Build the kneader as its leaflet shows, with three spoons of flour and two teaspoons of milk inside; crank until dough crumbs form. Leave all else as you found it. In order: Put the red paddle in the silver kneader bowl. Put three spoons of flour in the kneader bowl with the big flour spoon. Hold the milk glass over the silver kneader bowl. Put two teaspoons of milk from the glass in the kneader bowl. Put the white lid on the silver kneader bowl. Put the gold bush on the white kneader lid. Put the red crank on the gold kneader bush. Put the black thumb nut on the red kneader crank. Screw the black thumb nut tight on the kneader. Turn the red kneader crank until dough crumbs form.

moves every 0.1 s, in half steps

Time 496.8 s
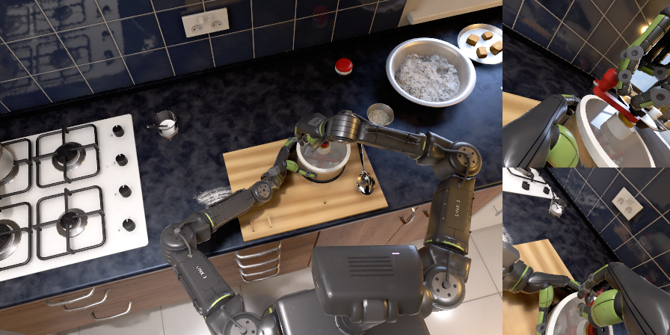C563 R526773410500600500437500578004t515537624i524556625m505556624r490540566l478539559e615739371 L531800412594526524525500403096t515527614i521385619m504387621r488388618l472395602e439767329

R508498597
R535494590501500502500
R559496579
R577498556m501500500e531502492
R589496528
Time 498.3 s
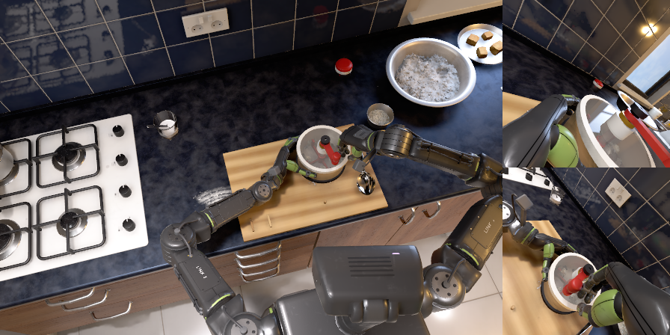C563 R555773395500600501437499578004t515538624i524557625m506556625r490540566l478539559e643741356 L531800412594526524525500403096t515527614i521386620m504387621r488388618l472395602e439767329

R418498461
R411498490
R414498520e417488545
R419496548
R435494571m500501500
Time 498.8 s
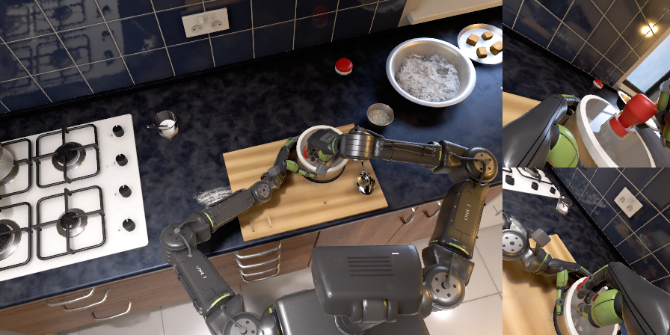C563 R532773397500600500437500578003t515537624i524556625m506555625r490540566l478539559e623739368 L531800412594526524525500403096t515527614i521386620m504387621r488388618l472395602e439767329

R454496587
R477498598m500502501
R500498603
R526500602e483500504
R550498590
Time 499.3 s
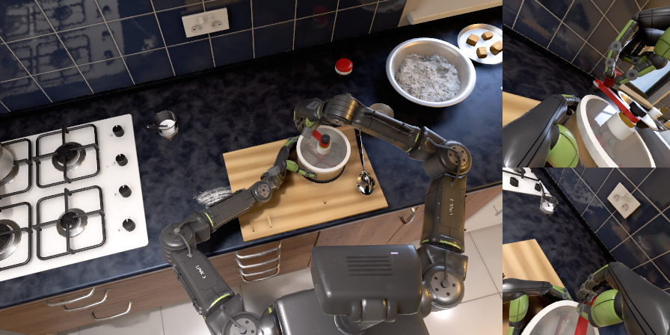C563 R528773423500600499437501578004t515537624i524556625m506556625r490540566l478539559e612739372 L531800412594526524525500403096t515527614i521386620m504387621r488388618l472395602e439767329

R570496570m500501500
R584498545
R592500515
R592500484m500499500
R586500456
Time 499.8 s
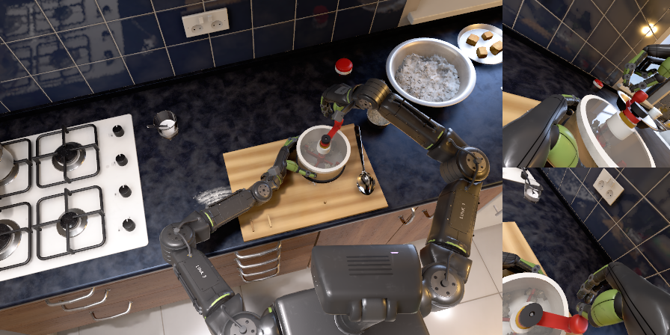C563 R550773432500600500437500578003t516538624i524556625m506557626r490540566l478539559e625742368 L531800412594526524525500403096t515527614i521386620m504387621r488388618l472395602e439767329

R574498432
R555498412e575496454
R532498396
R505498390t500498500
R479498395
